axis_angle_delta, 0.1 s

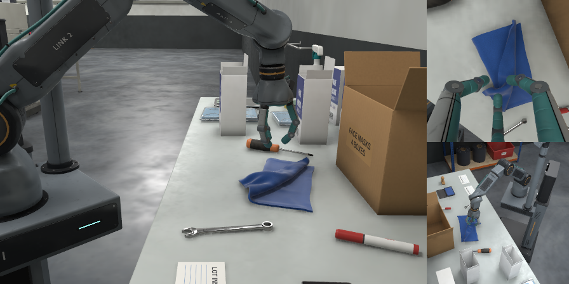R 288 559 104, 3 7 -100, 94 -34 0, 36, tips 0 -26 147, 23 13 147, -22 13 147. Camera 850 -160 380, -70 65 -30, 68 74 0

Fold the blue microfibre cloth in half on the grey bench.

position: -0.8 -6.5 -0.2; rotation: -0.42 0.21 -0.88 6.8; gripper: 3.7; thumb: 0.0 0.0 0.0; index: -0.1 0.0 0.0; middle: 0.0 0.0 0.0
